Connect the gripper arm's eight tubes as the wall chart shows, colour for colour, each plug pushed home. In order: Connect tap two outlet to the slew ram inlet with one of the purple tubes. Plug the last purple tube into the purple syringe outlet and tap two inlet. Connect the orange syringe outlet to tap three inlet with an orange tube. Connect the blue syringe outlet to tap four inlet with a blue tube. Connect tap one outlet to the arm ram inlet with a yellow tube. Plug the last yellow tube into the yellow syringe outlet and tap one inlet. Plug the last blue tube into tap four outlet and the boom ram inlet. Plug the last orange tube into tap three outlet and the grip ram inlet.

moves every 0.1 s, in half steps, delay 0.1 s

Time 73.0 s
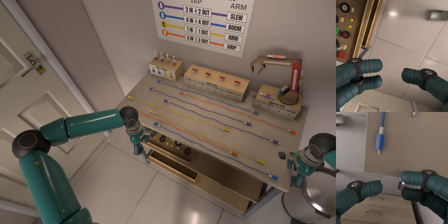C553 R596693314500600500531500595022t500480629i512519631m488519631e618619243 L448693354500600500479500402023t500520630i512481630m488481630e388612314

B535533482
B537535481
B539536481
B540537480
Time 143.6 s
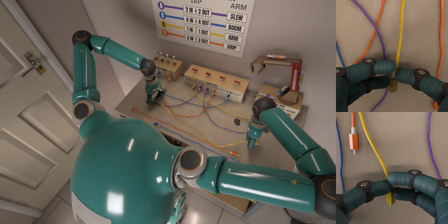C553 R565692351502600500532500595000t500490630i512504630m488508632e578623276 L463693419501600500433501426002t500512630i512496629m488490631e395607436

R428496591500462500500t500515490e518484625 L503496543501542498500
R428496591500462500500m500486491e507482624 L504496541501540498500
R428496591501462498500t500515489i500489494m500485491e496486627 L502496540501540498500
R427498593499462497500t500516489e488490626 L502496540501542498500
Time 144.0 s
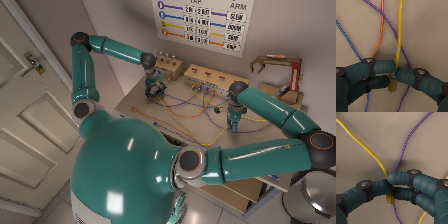C553 R549691371503600499503501600000t500490630i512504630m488508632e582619303 L463692428502600500414502449002t500512630i512496629m488490631e392609437

R428496591498464499500e476492623 L504494541501542498500
R428496591500462500500i500489493e466492617 L504496541503542499500
R428496591500462500500t500516488m500485490 L502496540503540499500
R428496591499462497500 L502496540503540497500
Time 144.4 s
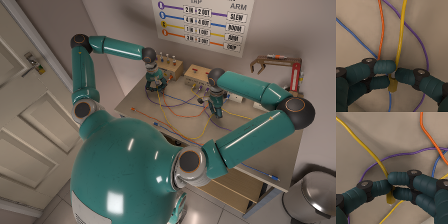C553 R533690390505600499475502597000t500490630i512503630m488508632e577617330 L464691437503600500402503478002t500512630i512496629m488490631e391611437

R428498591499462497500 L502496540501542496500
R428496591499462497500 L504496541501542498500
R428496589498462499500e428504589 L504498541503542499500
R430496589498462499500t500518486i500487491m500483488 L504500541503542499500
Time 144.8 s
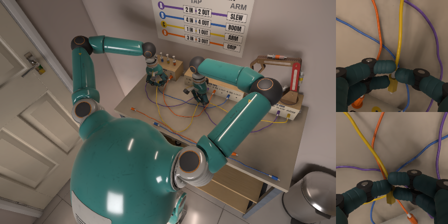C553 R518689410506600498449505586000t500490630i512503630m488508632e565619353 L464691446505600499401505509002t500512630i512496629m488490631e389614438

R430500591499462497500 L502504540503542497500e501506503
R430504591499460497500 L501510542503542497500
R443514583498460499500 L503518539503538499500
R463528566498462499500 L504526533503530499500
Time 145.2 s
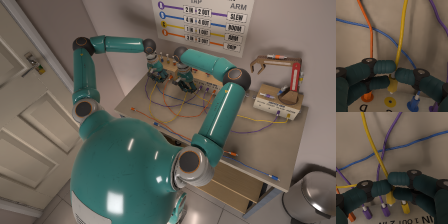C553 R502690429508600498426508567000t500490630i512503630m488508632e547622371 L465692455507600500408506539002t500512630i512496629m488490631e390616439

R481532547501468498500 L503524524503522499500
R491526529501478498500 L502516515503514499500
R495514515500488500500 L500508508502508501500
hold
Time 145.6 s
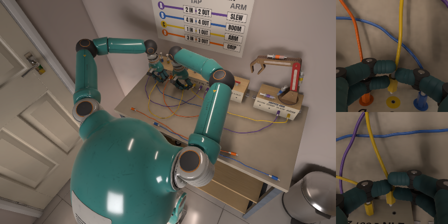C553 R498695438509600498414509550000t500490630i512503630m488508632e536628378 L465696460507600500415506552002t500512630i512496629m488490631e391619440

L500502500500500500500
hold
hold
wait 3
R506506508503498499500 L505504510503496497500
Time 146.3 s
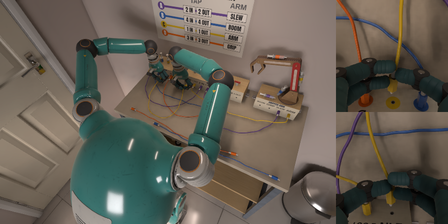C553 R498696439509600498414509550000t500490630i512503630m488508632e535629378 L465697460507600500415506553002t500512630i512496629m488490631e392620441

R512510516503496497500 L511508518506492495500
R513512519501496498500 L513510519506490495500
R512510516501496498500 L510508516503492497500
R509506511 L507504513
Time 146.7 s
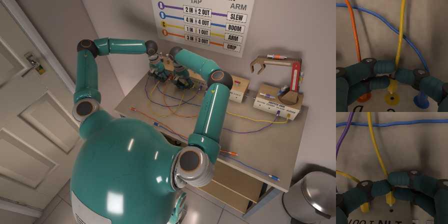C553 R500697442510599500413509548000t500490630i512503630m488508632e534630379 L467698463509600503413506549002t500512630i512496629m488490631e392621441

R505500510 L505502510503498499500
R503500509 L506500508
R504500508 L504500508500500500500
R506500508 L505500510
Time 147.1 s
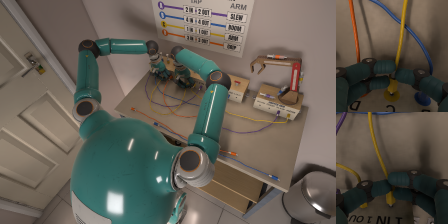C553 R501698444511599500412509547000t500490630i512503630m488508632e533632380 L468699465510599505412507547002t500512630i512496629m488490631e394621441

R507500511 L507500511e508498500
Lt500489493i500506497m500511495e509492499
L504500508t500487491i500507496m500512494
Lt500485490i500508495m500513493
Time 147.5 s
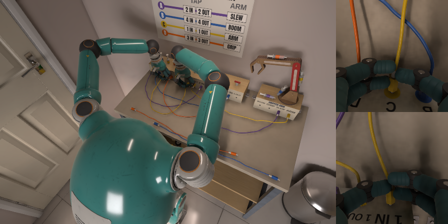C553 R502698445511599500412509547000t500490630i512503630m488508632e532632380 L469699466510599504412507547002t500512630i512497629m488491630e395621441

Lt500483488i500509494m500515492
Lt500482487i500510493m500516491
R506500506 L504500508t500481486i500511493m500517491
R507500511e496496499 L505500510
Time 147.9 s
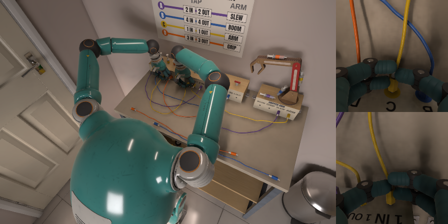C553 R502698445511599500412509547000t500490630i512503630m488508632e532632380 L469699466510599504412507547000t500512630i512498629m488491630e395621441

R508500513e494496500 L507500513
R512500516e491498503 L509500518
R512500516 L509502518
R512500516 L509502518
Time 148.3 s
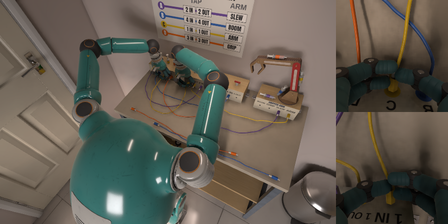C553 R502698445511599500412510547000t500490630i512503629m488508632e531632380 L469699467510599504412507547000t500512631i512498629m488491630e396621441

R506500508 L505500510
R505500506 L503500505
R503500503 L501500503
R502500501 L499500502
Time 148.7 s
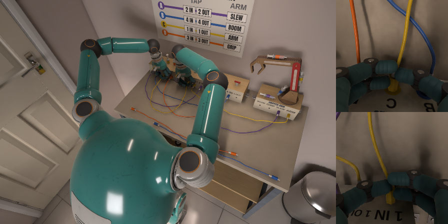C553 R503698446511599500412510547000t500490630i512503629m488508632e531632380 L470699468510599504412507547000t500512631i512498629m488491630e396621442

hold
L501500503
hold
Ri500488492m500483489
Rt500512491i500493496m500489493 Lt500486490i500505496m500512494
Rt500503497i500502500m500498497 Lt500495496i500496500m500503498
Rt500498499i500507501m500503498 L500500500t500500498i500491501m500498500
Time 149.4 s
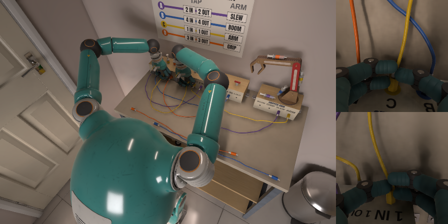C553 R503698446511599500412509547000t500490630i512503629m488508632e531631380 L470699468510599504412507547000t500512631i512498629m488491631e396621441

Rt500498499i500508501 Li500491501
Rt500498499i500507501m500503499 Li500492501m500498500
Rt500498500i500503501 Li500497501
Rm500501500
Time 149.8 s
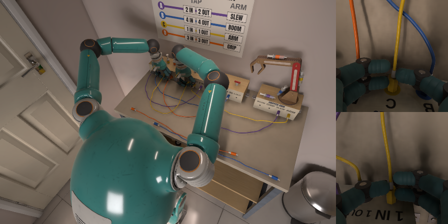C553 R503698446511599500412510547005t500488629i512511630m488511630e531631380 L470699468510599504412507547007t500513630i512489631m488489630e396621441

Rm500499500 Li500501500
Ri500499500m500499500 L502498501
R500498500 L503496499m500501500
R498492499 L501490498t500498499
R497484497 L497484495
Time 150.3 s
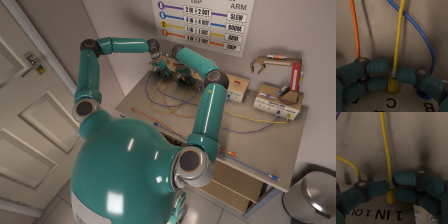C553 R503698446511599500412510547007t500487629i512511631m488511630e531631380 L470698467510599504412507547008t500513630i512488631m488489630e396621441

R495474490t500500501 L495474490
R493470477500504500500 L484470483500496500500
R490470451501516503500t500501500 L463472470497486501500t500500501
R495476423503530503500 L440480458496472501500t500501500
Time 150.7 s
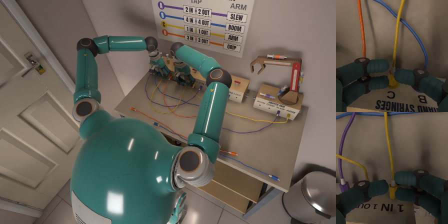C553 R501692442511599500414509549007t500487630i512511631m488511630e533628379 L467693465510599505411507545006t500511629i512488631m488489630e393618440

R511484399505548504500e581460448 L419486456493454502500e458494487
R529494387505562504500e587462435 L408494461493440502500e415492469
R545502384505570506500e590470425 L403502468494434500500e411500464
R553508383502572507500e589482417 L403508474493432502500e417508464
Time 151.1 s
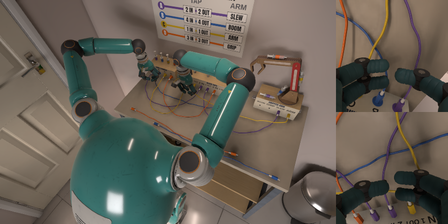C553 R505690421509600501438504578006t500488630i512511631m488511630e549620368 L450691456508600504401507510007t500512629i512488631m488489630e377616435

R556506388502574507500e580482412 L408506480492432504500
R558510386502574507500e574486404 L408510480492432504500
R557510386503574505500 L406510479492434504500
R555510385501574504500 L407510477494434505500
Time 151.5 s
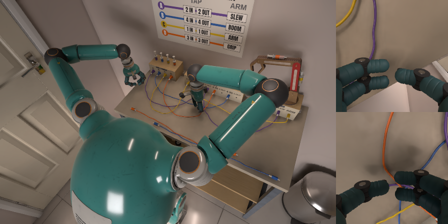C553 R517691396504600501487499599006t500488630i512511631m488511630e567616349 L429692451505600502408505460007t500512629i512488631m488489630e360618427

R557510386498574506500 L407510477496432505500
R554508393498570506500 L414508481497436503500
R545508409499558504500 L428506484497446503500
R532506430499544502500 L443506487497458503500
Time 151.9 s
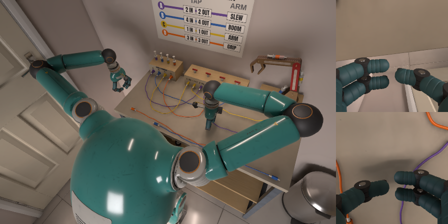C553 R529693373501600501538499592006t500488630i512511631m488511630e579616324 L410694446502600501438502422007t500512629i512488631m488489630e344623414

R522504457499530502500 L463504493497472503500
R514502475497516501500 L478502495499486502500
R507502490498506499500 L492500500499494502500
hold
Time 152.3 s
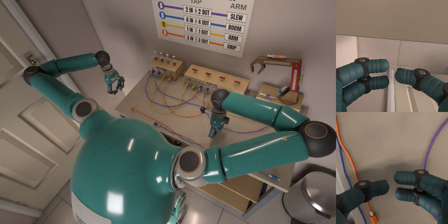C553 R533694364500600500555500583006t500488630i512511631m488511630e582618310 L402695444500600500453500412007t500512629i512488631m488489630e339625408

R500500500500500500500 L500500500500500500500
hold
hold
B500499500
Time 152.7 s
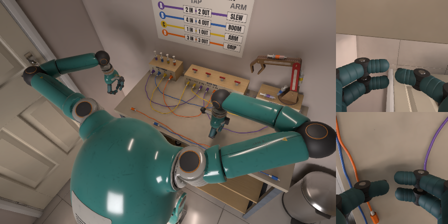C553 R533694364500600500556500583006t500488630i512511631m488511630e582618309 L402695444500600500453500412007t500512629i512488631m488489630e339625408

B499497500
L502500501 B498493500
B497489500
B496485500
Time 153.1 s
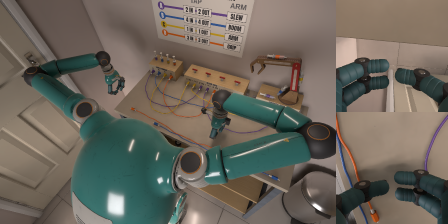C553 R534694362500600500556500583006t500488630i512511631m488511630e583618308 L404695443500600500453500412007t500512629i512488631m488489630e340625407

B496481500
R500500500 B495477500
B494474500
B493471500
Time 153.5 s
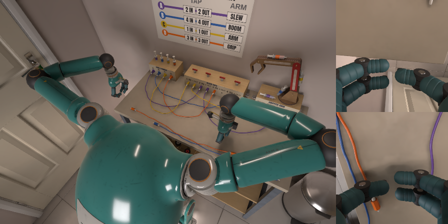C553 R541694356500600500556500583006t500488630i512511631m488511630e589618303 L410695437500600500453500412007t500512629i512488631m488489630e346625401

B492469500
B492467500
B491464500
B491463500
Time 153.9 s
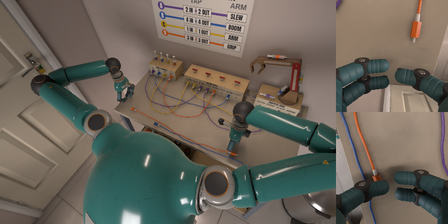C553 R551694346500600500556500583006t500488630i512511631m488511630e598618293 L420695427500600500453500412007t500512629i512488631m488489630e355625392

B491462500
B491462500
B491461500
B491462499
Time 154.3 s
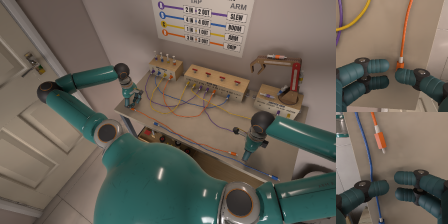C553 R563694334500600500556500583006t500488630i512511631m488511630e610618281 L433695415500600500453500412007t500512629i512488631m488489630e367625380

B491463499
B491465500
B492467500
B493469500
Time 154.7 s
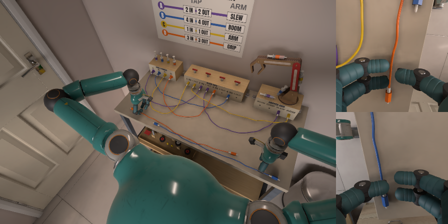C553 R575694323500600500556500583006t500488630i512511631m488511630e622618270 L444695404500600500453500412007t500512629i512488631m488489630e379625368

B493471500
B494474500
B494478500
B495482500
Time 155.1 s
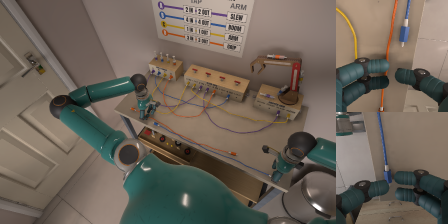C553 R584694314500600500556500583006t500488630i512511631m488511630e631618261 L454694395500600500453500412007t500512629i512488631m488489630e389625359

B496485500
B498489500
B499493500
hold
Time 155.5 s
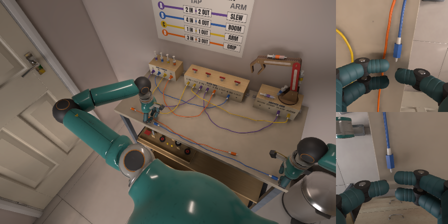C553 R588694310500600500556500583006t500488630i512511631m488511630e636618256 L458694391500600500453500412007t500512629i512488631m488489630e394625354

hold
R497502501t500499500i500501500m500501500 L500502500t500501500i500499499m500499500
R489512507t500492500i500508500m500508500 L506510494t500508500i500492499m500491500
R481522513 L515520486i500492500
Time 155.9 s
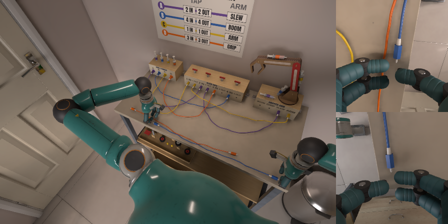C553 R588694310500600500556500583007t500487630i512511631m488511630e637618256 L458695391500600500453500412008t500513629i512488630m488489630e394625354

R476528518i500507500 L518526483m500493500
R476528518 L517528484500502500500
R477532514 L517530486
R481534513 L516532488
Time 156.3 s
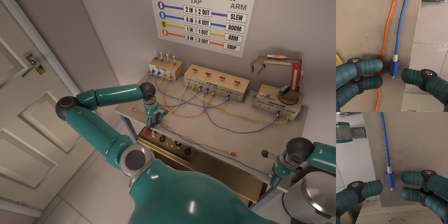C553 R583700314500600500556500583022t500480629i512519631m488519630e636620264 L462701387500600500452500412022t500520629i512481630m488481630e396624356

R489528507 L511526493
R497518503 L503518499
hold
L499504497
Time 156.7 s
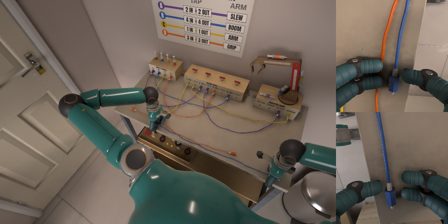C553 R581705315500600500556500583022t500480629i512519631m488519630e636623270 L464705386500600500452500412022t500520629i512481630m488481630e398624359

hold
Lm500500501
hold
L498506499i500500502m500500502
L498508499
Lm500499502
Li500499502
hold
Li500498502
Rt500506500i500496500m500496500 Lt500496501i500503502m500503502
Ri500495500m500495500 Lt500495500i500504501m500504501
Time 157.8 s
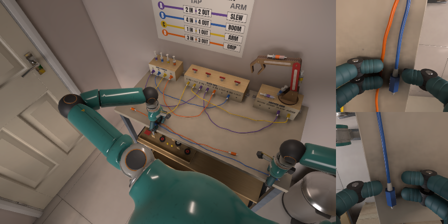C553 R581705315500600500556500583022t500480629i512519631m488519630e636623270 L464705386500600501452501412022t500520629i512482630m488482630e398624359

Rt500506500i500495500 Lt500495500i500504501m500504501
Ri500495500m500495500 Lt500496500i500500501m500500501
Rt500502500i500495500m500495500 Lt500497500
Rt500502500i500495500m500495500 Lt500497500
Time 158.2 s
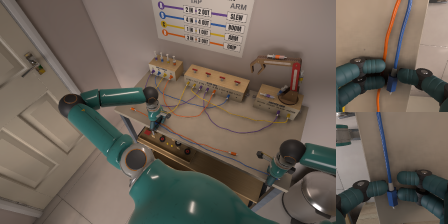C553 R581705315500600500556500583010t500486629i512513631m488513631e636623270 L464705387500600501452501412014t500515629i512484630m488484630e398624359

Rt500498500i500495500m500501500 Lt500497500i500499501m500499501
Ri500495500m500501500 Lt500497500
Ri500495500 Lt500497500
Rt500503499i500499499m500497499 Lt500497500
